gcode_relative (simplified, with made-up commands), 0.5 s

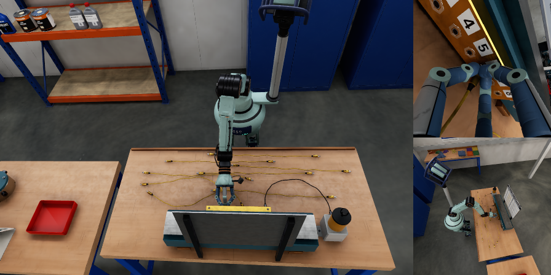R 633 -82 67, 90 0 -43, 22 -86 45, 0, tips 0 -12 145, 4 0 142, -3 8 144. Base. Camera 1204 -18 1310, -62 -11 -78, -6 99 -10

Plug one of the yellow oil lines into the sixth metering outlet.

G91 G1 X-10.0 Y1.3 Z6.2 A0.0 B0.0 C0.0 S11.5
M100 (thumb) 0.0 -9.7 3.3
M100 (index) 9.9 5.1 2.3
M100 (middle) -10.7 9.6 3.7
